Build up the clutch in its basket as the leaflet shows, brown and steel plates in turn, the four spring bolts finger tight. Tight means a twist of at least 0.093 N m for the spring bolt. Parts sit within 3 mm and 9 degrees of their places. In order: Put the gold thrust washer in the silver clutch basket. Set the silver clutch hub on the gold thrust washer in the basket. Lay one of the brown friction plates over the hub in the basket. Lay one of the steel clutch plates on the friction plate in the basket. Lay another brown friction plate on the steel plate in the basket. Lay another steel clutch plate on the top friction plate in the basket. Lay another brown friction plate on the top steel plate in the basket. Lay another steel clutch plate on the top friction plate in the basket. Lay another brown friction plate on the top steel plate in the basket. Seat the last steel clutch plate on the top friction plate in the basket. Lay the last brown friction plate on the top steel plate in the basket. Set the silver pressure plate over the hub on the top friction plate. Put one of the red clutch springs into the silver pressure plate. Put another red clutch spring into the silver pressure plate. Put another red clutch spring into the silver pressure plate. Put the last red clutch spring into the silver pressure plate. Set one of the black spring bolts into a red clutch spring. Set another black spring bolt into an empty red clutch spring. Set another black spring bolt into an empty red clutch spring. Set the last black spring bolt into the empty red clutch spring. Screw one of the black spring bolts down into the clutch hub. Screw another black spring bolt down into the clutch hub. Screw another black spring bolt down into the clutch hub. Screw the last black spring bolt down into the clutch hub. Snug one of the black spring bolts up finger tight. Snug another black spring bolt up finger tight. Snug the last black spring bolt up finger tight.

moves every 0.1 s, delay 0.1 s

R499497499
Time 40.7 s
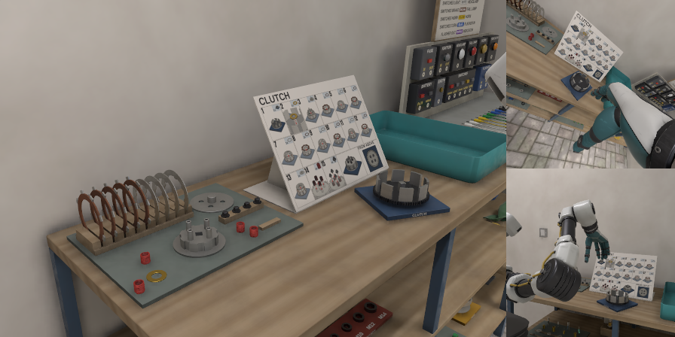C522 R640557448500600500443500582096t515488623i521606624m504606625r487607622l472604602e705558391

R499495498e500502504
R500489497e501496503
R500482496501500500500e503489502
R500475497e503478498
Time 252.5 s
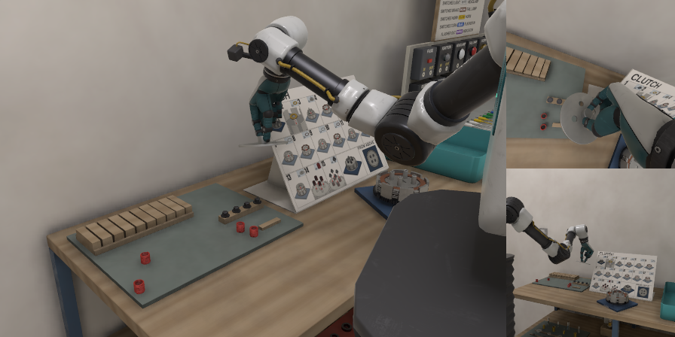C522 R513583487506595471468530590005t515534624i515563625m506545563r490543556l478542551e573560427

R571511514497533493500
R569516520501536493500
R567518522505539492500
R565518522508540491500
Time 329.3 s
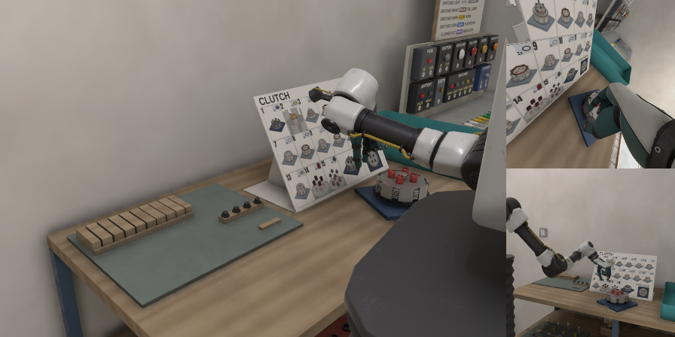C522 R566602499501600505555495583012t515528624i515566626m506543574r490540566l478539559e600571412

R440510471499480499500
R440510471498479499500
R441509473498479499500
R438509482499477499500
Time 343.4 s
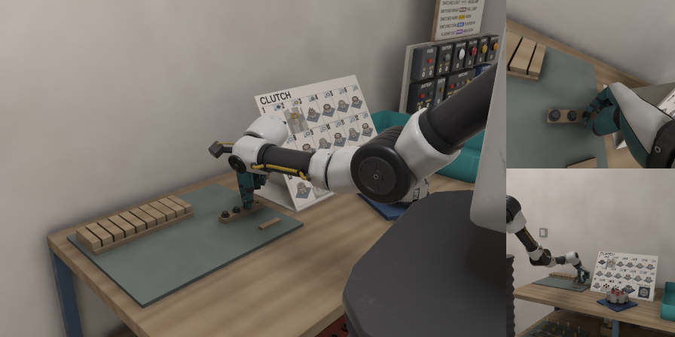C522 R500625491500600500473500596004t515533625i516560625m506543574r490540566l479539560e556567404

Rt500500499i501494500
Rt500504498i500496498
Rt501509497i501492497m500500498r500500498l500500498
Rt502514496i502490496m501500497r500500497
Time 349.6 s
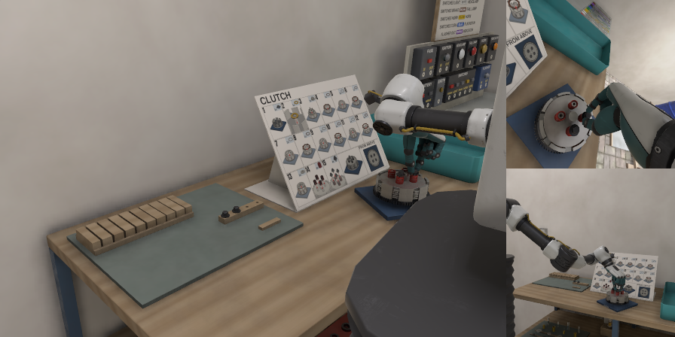C522 R603609504499600500582501557005t515532625i516559625m507545562r490543556l478542551e623557418

Rt500498500m500499507r500498506l500498505
Rt500500499i500501500m500499504r500500505l500499504
Rm500499507r500500503l501498504
Rm499500505r500500502l501498503
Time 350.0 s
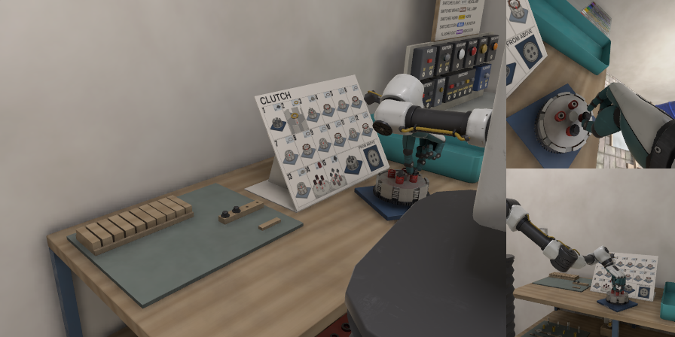C522 R603609504499600500582501557010t515529625i515564625m507544568r490540561l478540555e623557418

Rm499500505r500500502l501499503
R500498499r500500502
Rr500500502
Rr500500502l500501501
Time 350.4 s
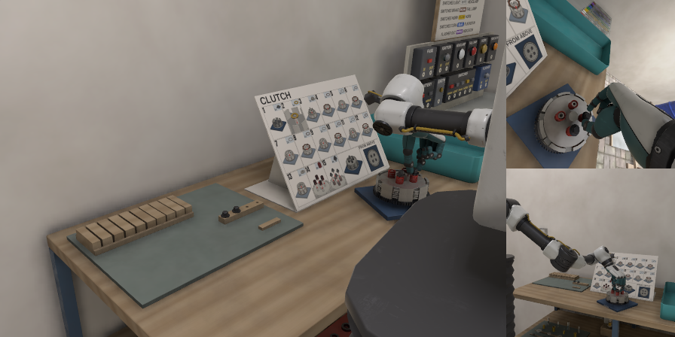C522 R603609504499600500582501557009t515529624i516564625m506543574r490540565l479538558e623557418

R497489498500499499500
R493477497500497499500
R475473492500491499500
R456479486500485499500
R441487481499480500500
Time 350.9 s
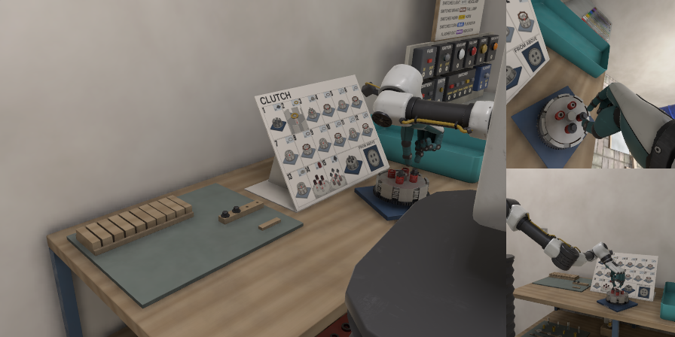C522 R600602504500600500579500562009t515529624i516564625m506544574r490541566l479539559e625555419

R437493480499478500500
R436501480499478501500
R437507479499479502500
R437510479499479503500
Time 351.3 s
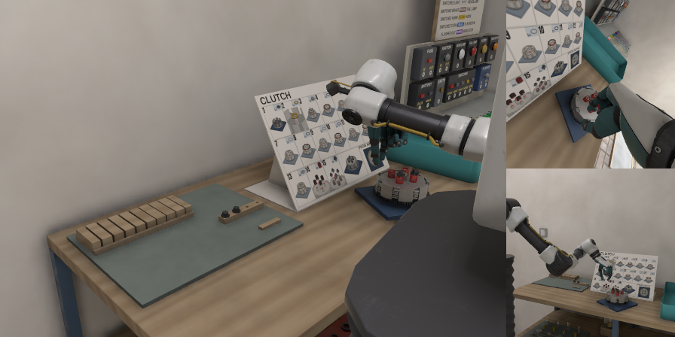C522 R575599496501600499558500582009t515529624i516564625m506544574r490540566l479539559e612566415

R439510479499480502500
R439509480500480501500
R437509480500480501500
R436509483500479501500
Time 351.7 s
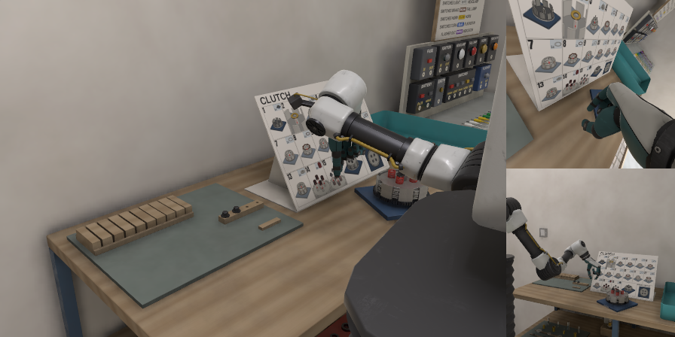C522 R550604488499600498532503595009t515529624i516564625m506544574r490540566l479539559e593576406

R436510486500479501500
R435511490500478501500
R436511494501479500500
R437509499502479500500
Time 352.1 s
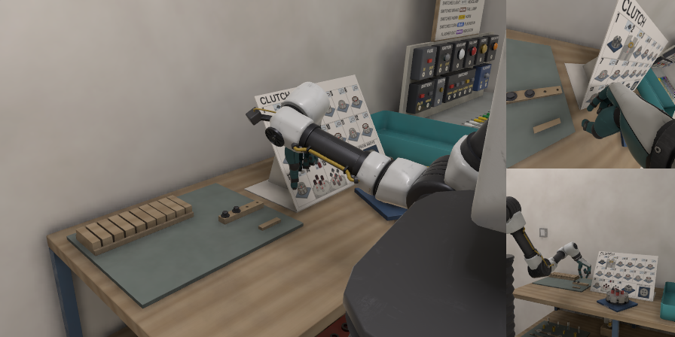C522 R524608483499600497503503600009t515529624i516564625m506544574r490540566l479539559e574577399

R439509504502479500500
R449510506502482501500
R463513506502487501500
R480515503502493501500
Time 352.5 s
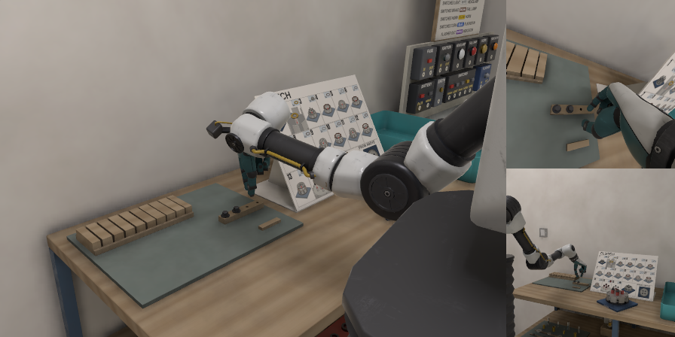C522 R499613484501600499474502597009t515529624i516564625m506544574r490540566l479539559e557570400

R493516501
R501511499
R502505499500500500500
hold
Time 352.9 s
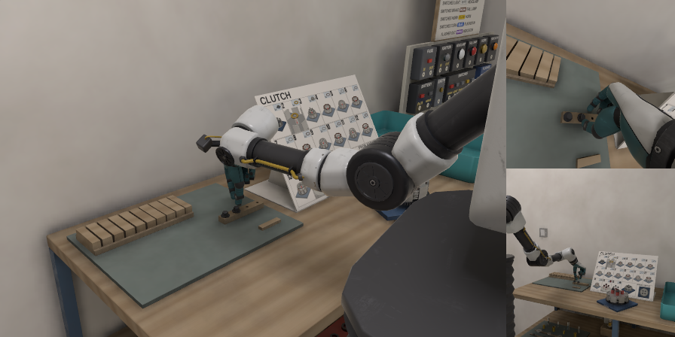C522 R494619485500600500468500595009t515529624i516564625m506544574r490540566l479539559e553568400

hold
hold
hold
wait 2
R501501499500506501500i499501500
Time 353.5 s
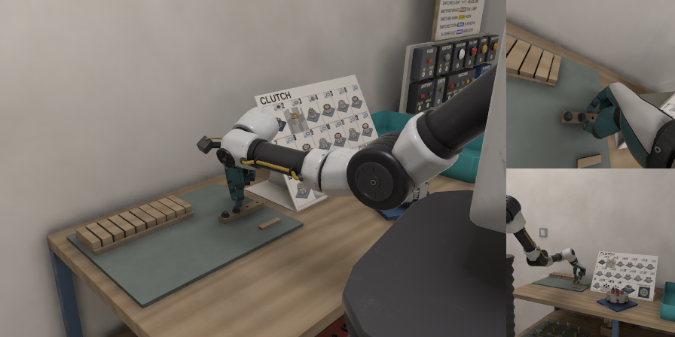C522 R494620485500600500468500595009t515529624i516564625m506544574r490540566l479539559e553568401

R500505499500511501500
R500509498500509500500
R500510499501504500500
R500506499
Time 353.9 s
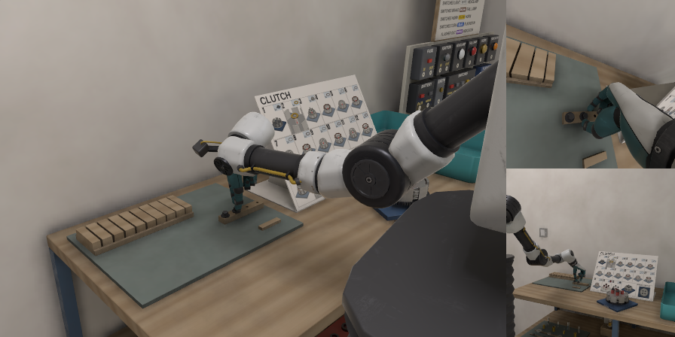C522 R494623485500600500478500598010t515529624i515565626m506544574r490540566l479539559e552567400

hold
R500498499500500500500
hold
hold
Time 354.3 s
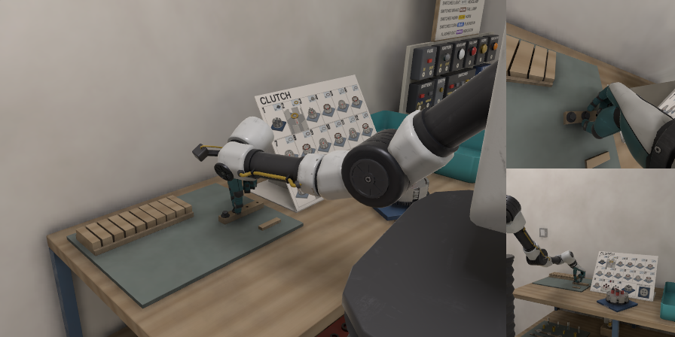C522 R494624486500600500479500598010t515529624i515565626m506544574r490540566l479539559e551567400

Rt500504500i501495500
hold
Rt500504500i500494500
Rt500503500i500494500
Rt500503500i500494500
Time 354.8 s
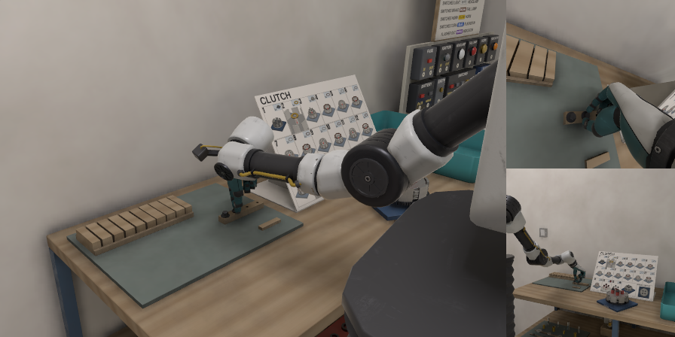C522 R494624486500600500479500598004t515533624i516560626m506544574r490540566l479539559e551566400

Rt501500500i500498499
Rt501505499i501494498m500500499r500500499
Rt501510497i502491496m501500497r500500497l500500497
Rt501512496i502489496l501500497
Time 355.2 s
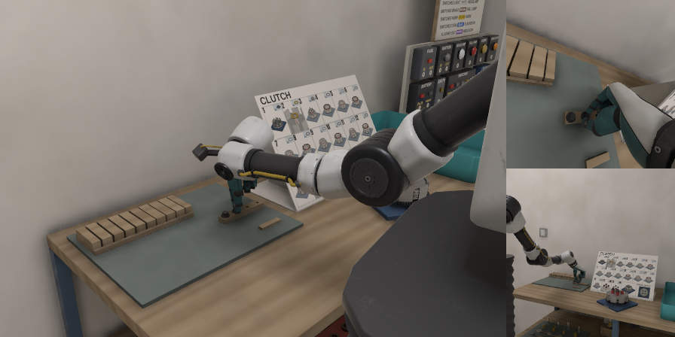C522 R494624486500600500479500598002t515533624i516557626m506544574r490541566l479539559e551566400

Rm500500497r500500497
Rt501512496i502489496m500500497r500500497l501501498
Rt501511497m500500497l500500498
Rm500500497r500500497l500500498
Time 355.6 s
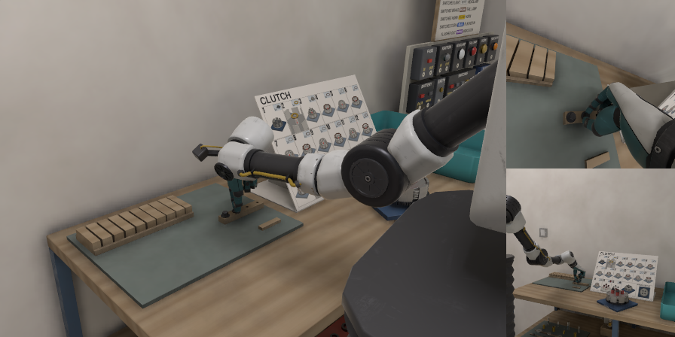C522 R494624486500600500479500598001t515534624i516556625m506544570r490540562l479539556e551566400

Rm500500497l500500498
Rm500500497r500501497l500501498
R500497498
R501493498m500500497r500501498l500501498
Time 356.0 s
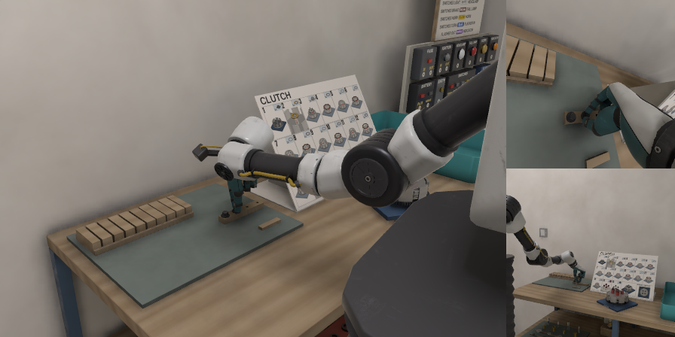C522 R494624486500600500479500598001t515534624i517556625m507544566r490541559l479540553e551566400

R501488499
R501478499500501500500
R505472498500503500500i501489496m500501499r500501499l500501499
R525470495501510500500
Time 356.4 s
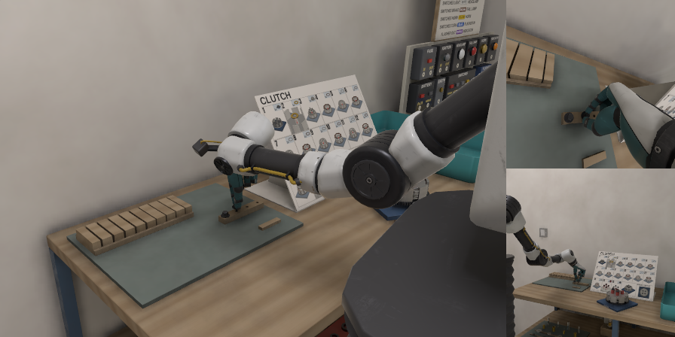C522 R494620486500600500479500598001t515534624i517556625m507544563r490541557l478541551e552567400

R547473492502518501500
R562475492502522501500
R566476496502524501500
R567478503502524500500
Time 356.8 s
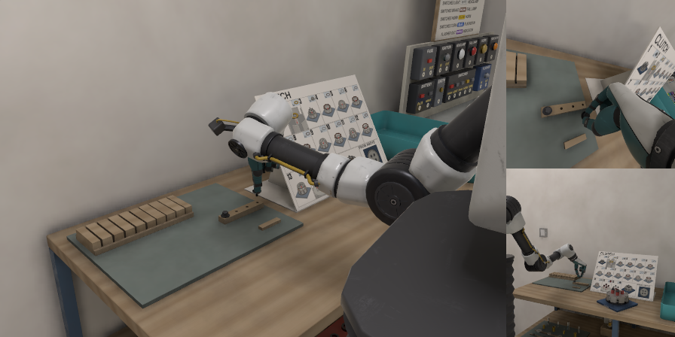C522 R510610484499600503500497600001t515534624i516556625m507545563r490542556l478542551e563575397

R566481509501522499500
R566483515500521499500
R565484519499521499500t502512496r499501499
R565485523499520499500
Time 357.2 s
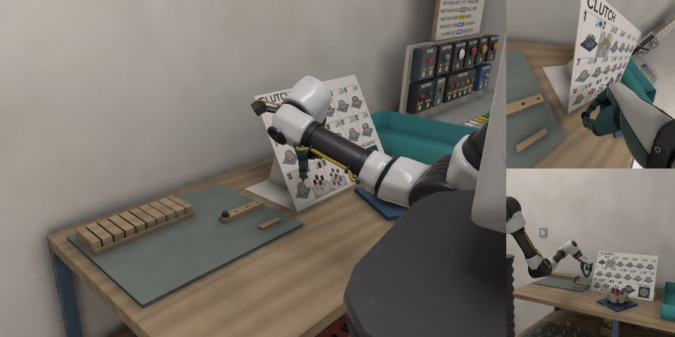C522 R536602487499600505530496595001t515534624i516556625m507545563r490542556l478542551e580577401

R565484525498519498500
R564485526498518498500
R562486526498518498500
R563491528498518499500
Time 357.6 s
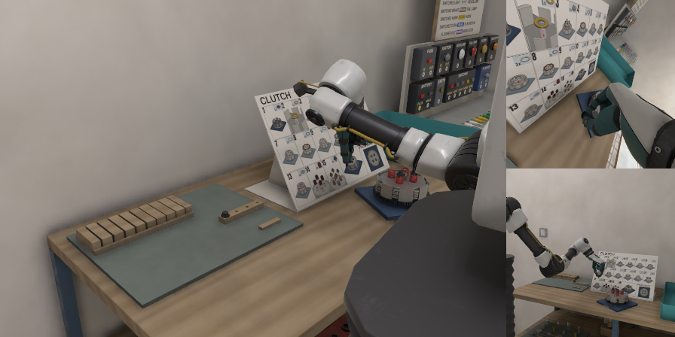C522 R563597497502600502554497584001t515535624i516557625m507545563r490543556l478542550e597571413

R562495528499518500500
R561502526500518501500
R556508522500516502500
R545514516500513502500
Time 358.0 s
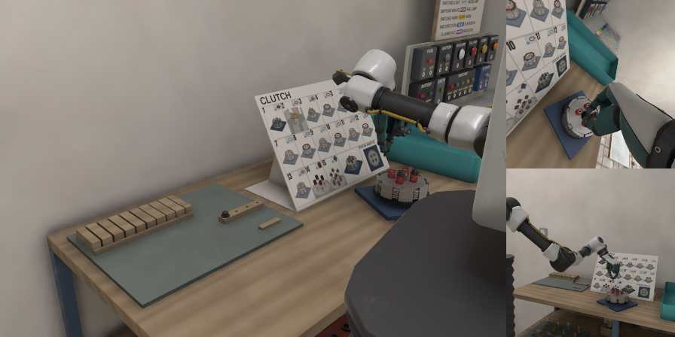C522 R588596508502600500574499568001t515535624i516557625m507545563r490543556l478542550e610560421

R530517510501509501500
R514517504
R504514500
R499508499
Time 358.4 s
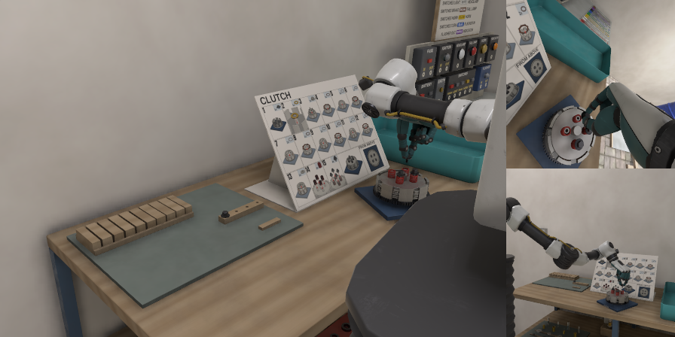C522 R602603513499600500582501557001t515535624i516557625m507545563r490543556l478542550e613557423

hold
hold
hold
R500498498
hold
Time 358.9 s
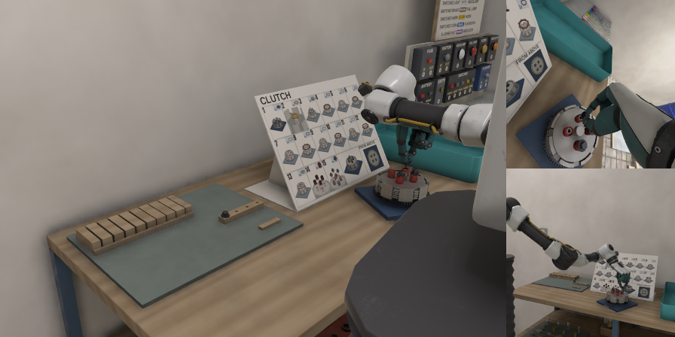C522 R601605513500600500582500557001t515535624i516557625m507545563r490543556l478542550e612558423

hold
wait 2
R500499499
R499501499
R499503498
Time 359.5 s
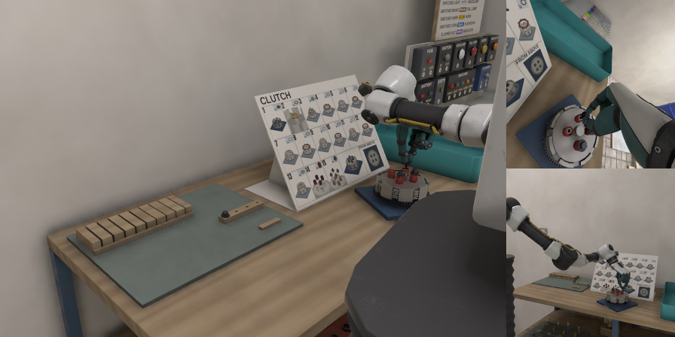C522 R602605513500600500582500557001t515535624i516557625m507545563r490543556l478542550e612558422

R499504498
R500504498
R499504499
R499503499
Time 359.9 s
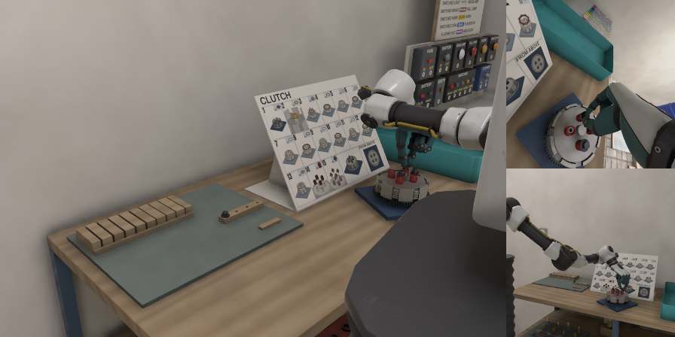C522 R601608513500600500582500557001t515535624i516557625m507545563r490543556l478542550e611559422

hold
R500499498
hold
hold
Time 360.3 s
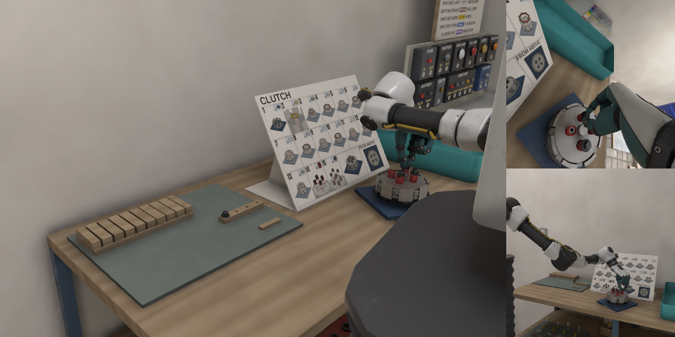C522 R601609513500600500582500557001t515535624i516557625m507545563r490543556l478542550e611559422

Rt502508498i501492498
Rt500503499i500497499
Rt500499500i500501500
Rt500497500i500503500
Rt500496500i500504500
hold
Rt500499500i499503500
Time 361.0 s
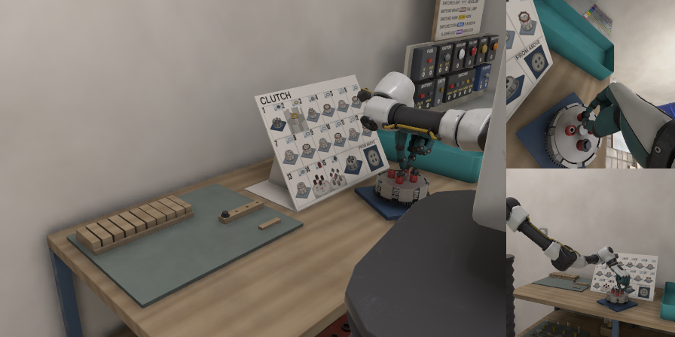C522 R601609513500600500582500557007t515531624i516560626m507545563r490543556l478542550e611559422

hold
Ri500502500m500500502r500499501l500499501
Rr500499502l501497503
Rt500499500i500501500m500499507r500498506l500499504
Rm500499504r500499504l501498504
Rm500499507l501499505
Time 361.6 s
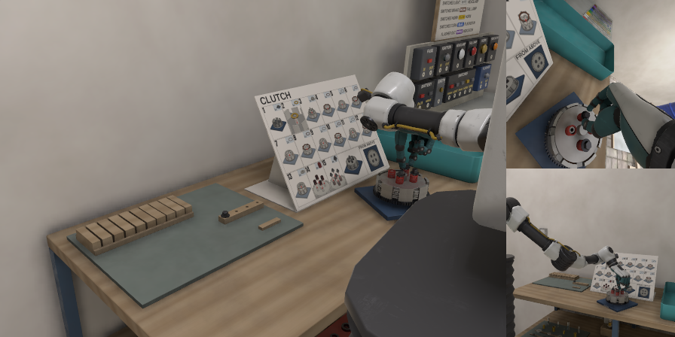C522 R601609513500600500582500557008t515531624i516564626m507544566r490541558l478540553e611559422

Rm500500505r501498503
R498491498m499500505r501498503l500501503
R494479497500498500500r500499503l500500502
R480472492500494499500m500500501
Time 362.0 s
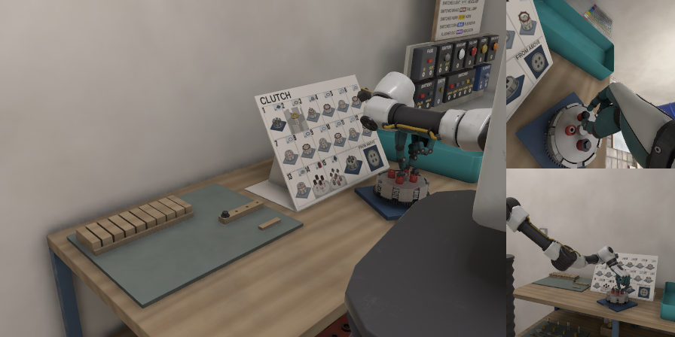C522 R601608513500600500582500557009t515530624i516564626m506543573r491539563l479539558e611559422

R460474485500488497500r500501501
R443482478500484497500r500501501
R435490474500481498500r500501501
R435498473499481499500
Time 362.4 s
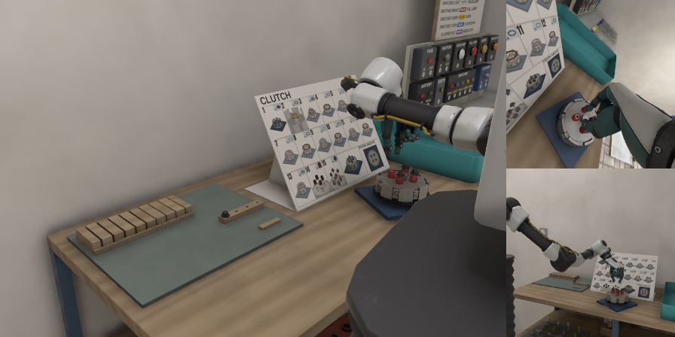C522 R587599508502600501573498568009t515530624i516564626m506543574r490540565l478539559e608562420

R437504473499481500500r500500501
R437509473499482501500
R437511473499482501500
R436511472499482501500
